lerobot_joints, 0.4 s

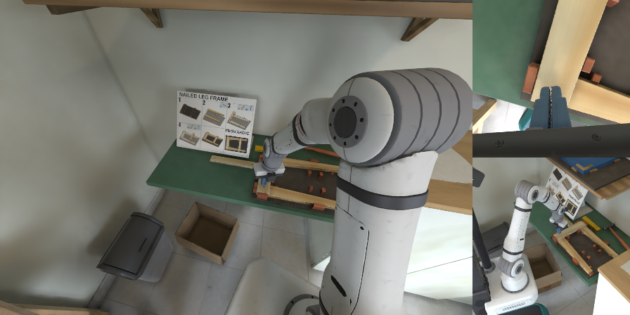R joints -38 24 120 4 31 -4, 423 291 895, 5 8 -100, 62 -78 -3, 2. Torso joints 477. Base. Head 29 47. Camera -8 189 1508, 60 33 -73, 49 -87 0
{"j1.pos": -37.7, "j2.pos": 24.5, "j3.pos": 119.8, "j4.pos": 3.7, "j5.pos": 30.9, "j6.pos": -3.7, "grip.pos": 2, "t1.pos": 477.1, "forward.pos": 0.0, "left.pos": 0.0, "turn_left.pos": 0.0, "pan.pos": 29.0, "tilt.pos": 47.0}

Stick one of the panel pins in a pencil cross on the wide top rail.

{"j1.pos": -31.4, "j2.pos": 26.7, "j3.pos": 119.1, "j4.pos": 28.7, "j5.pos": 35.3, "j6.pos": -30.0, "grip.pos": 0, "t1.pos": 476.6, "forward.pos": 0.0, "left.pos": 0.0, "turn_left.pos": 0.0, "pan.pos": 29.2, "tilt.pos": 47.0}
